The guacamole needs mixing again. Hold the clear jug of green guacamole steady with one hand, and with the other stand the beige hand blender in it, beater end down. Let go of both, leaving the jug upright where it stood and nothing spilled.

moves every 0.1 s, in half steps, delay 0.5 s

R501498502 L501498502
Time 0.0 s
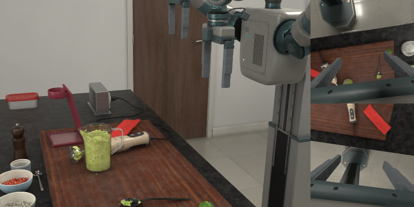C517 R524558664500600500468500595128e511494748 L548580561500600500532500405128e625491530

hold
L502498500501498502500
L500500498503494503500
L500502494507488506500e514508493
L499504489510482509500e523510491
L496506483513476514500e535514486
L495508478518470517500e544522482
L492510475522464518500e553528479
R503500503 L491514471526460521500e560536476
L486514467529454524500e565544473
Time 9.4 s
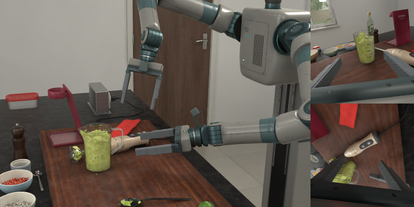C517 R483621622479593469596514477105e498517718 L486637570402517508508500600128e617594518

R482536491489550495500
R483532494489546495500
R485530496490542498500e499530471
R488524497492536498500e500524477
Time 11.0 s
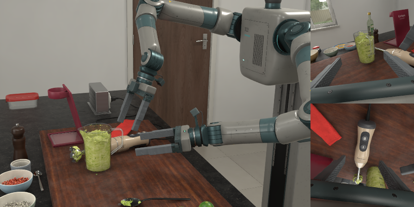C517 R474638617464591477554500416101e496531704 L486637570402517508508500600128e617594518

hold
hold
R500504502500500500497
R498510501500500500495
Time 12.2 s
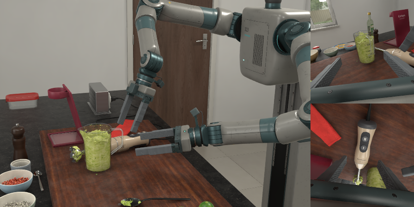C517 R473640616464591477553500415093e496533704 L486637570402517508508500600128e617594518

R481548493e496570493
R483542494500500502497e498560493
R486532497e501544490
R492524498e502528490
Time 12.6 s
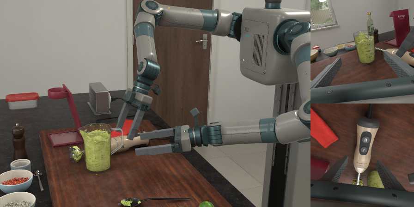C517 R470648615465591478553500415086e495539701 L486637570402517508508500600128e617594518

R496514499
R500506502498500500500
R500500502
hold
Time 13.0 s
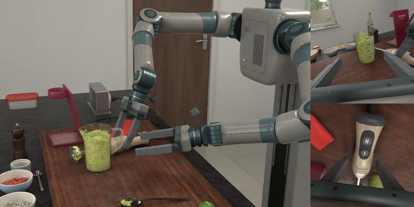C517 R467655613465591478553500415083e495548700 L486636570402517508508500600128e617594518

hold
R501498502500500500460
R501498502500500500460
R503498503500500500460
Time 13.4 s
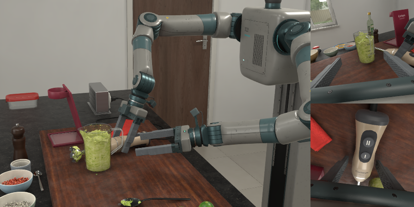C517 R466659612464591478554500416083e495552699 L486637570402517508508500600128e617594518

R501498502500500500490
R501498502500500500490
R501498502500500500490
hold
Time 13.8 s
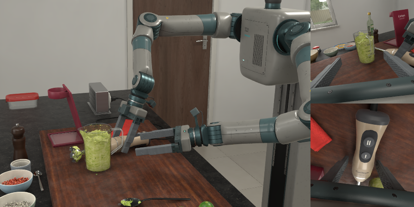C517 R466659612464591477553500415074e495552700 L486636570402517508508500600128e617594518

hold
hold
hold
R503494505
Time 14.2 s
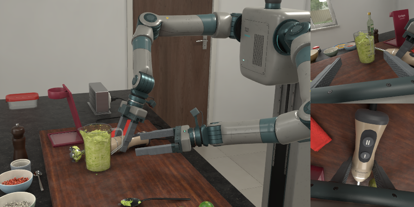C517 R466659612464591478553500416057e495552700 L486637570402517508508500600128e617594518

R503488505
R502478507
R500468506
R500454508
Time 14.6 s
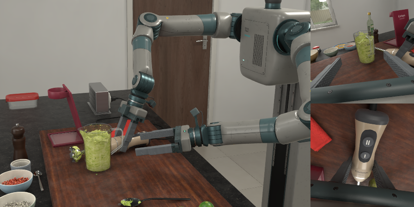C517 R466659612464591478553500415057e495552700 L486636570402517508508500600128e617594518

R502446509
R501438511
R501438511
R504446509e500468508
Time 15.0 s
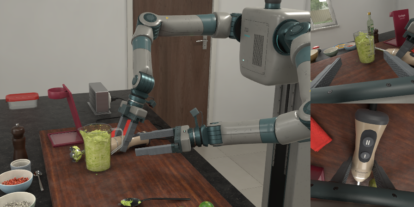C517 R466659613465591478553500415057e495551700 L486637570402517508508500600128e617594518

R504454509e501472504
R502462509e501476502
R502470507
hold
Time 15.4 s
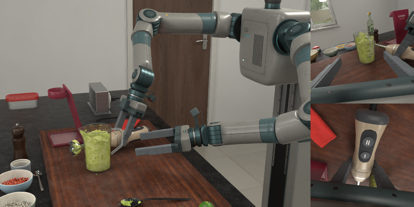C517 R466652613464591478554500416057e495547702 L486636570402517508508500600128e617594518

hold
R503490505
hold
hold
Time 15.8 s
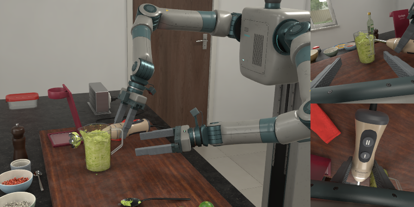C517 R466646614464591478553500416057e494542704 L486637570402517508508500600128e617594518

hold
R503486505
R503480505
R502468507
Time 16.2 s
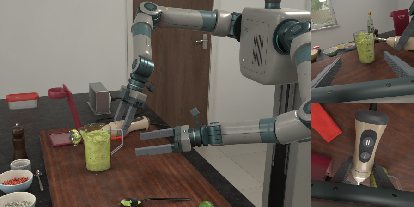C517 R466644615464591477553500416057e495541704 L486637570402517508508500600128e617594518

R504460507
R504448509501498502500
R504440509
R504436509
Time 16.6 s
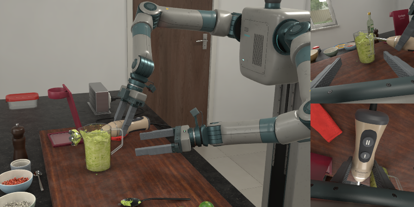C517 R465644615464591477554500416057e495540705 L486637570402517508508500600128e617594518

R504434509501498502500
R501434511503496503500e507460506
R503436511503494503500e507462506
R503436511505494503500e509460504
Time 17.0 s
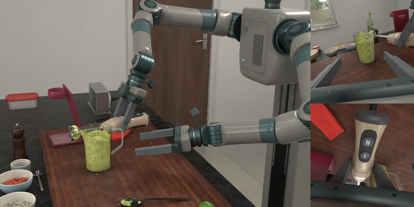C517 R465639615464591478554500416057e495537706 L486637570402517508508500600128e617594518

R503436511505494503500e510462502
R503436511509490506500e510462501
R503436511510486509500e511462497
R505438512513482514500e514458495
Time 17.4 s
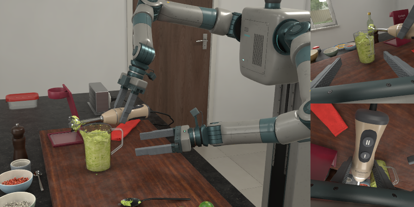C517 R465632616463590478555502416057e495532708 L486637570402517508508500600128e617594518

R505440512515480514500e515460491
R503442511516478517500e518458488
R501444511518476517500e516464488
R499448510518476517500e516466486
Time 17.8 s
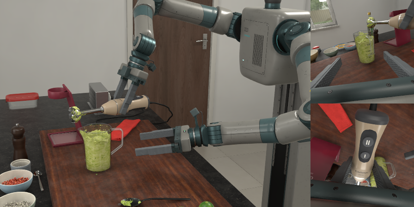C517 R465623617462590479557505418057e497525709 L486637570402517508508500600128e617594518

R499452510518476517500e516466486
R499454510520474518500e519466484 L499498506
R499456510520474520500e519466484 L492498508
R500458508522472520500e519468484 L484502512
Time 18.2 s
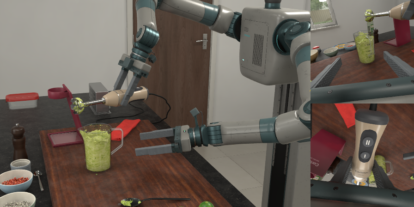C517 R466613618458589482565516426057e499518709 L486637570402517508508500600128e617594518

R500460508522472520500e519470484 L476502514
R500460508524470521500e519470484 L467506516
R500460508523470522500e519472484 L460506519
R500460506525468523500e519472484 L456508518
